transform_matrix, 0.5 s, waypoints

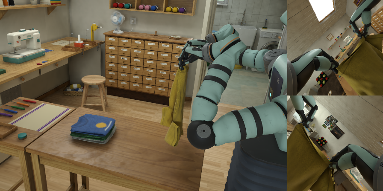R 448 -79 422, 46 19 -87, 83 26 49, 0, tips 12 32 105, 18 41 105, 4 40 106. L 437 74 429, 46 -20 -87, -80 32 -50, 0, tips 10 -52 100, 18 -35 103, 4 -32 101. Base. Camera 326 972 689, 25 -88 -40, -95 -30 5
right matrix: -0.321 0.829 0.458 0.448 0.946 0.264 0.185 -0.079 0.032 0.493 -0.869 0.422; gripper: 0.000; thumb: 0.012 0.032 0.105; index: 0.018 0.041 0.105; middle: 0.004 0.040 0.106
left matrix: -0.375 -0.805 0.460 0.437 -0.927 0.319 -0.199 0.074 0.013 -0.501 -0.865 0.429; gripper: 0.000; thumb: 0.010 -0.052 0.100; index: 0.018 -0.035 0.103; middle: 0.004 -0.032 0.101
base: 0.000 0.000 0.000

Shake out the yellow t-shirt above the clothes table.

right matrix: -0.383 0.843 0.378 0.449 0.903 0.254 0.347 -0.065 0.197 0.474 -0.858 0.398; thumb: 0.019 0.071 0.082; index: 0.014 0.016 0.090; middle: 0.005 0.027 0.097
left matrix: -0.411 -0.804 0.430 0.439 -0.908 0.319 -0.271 0.073 0.081 -0.502 -0.861 0.440; thumb: 0.018 -0.075 0.083; index: 0.014 -0.017 0.090; middle: 0.005 -0.026 0.098
base: 0.000 0.000 -0.001
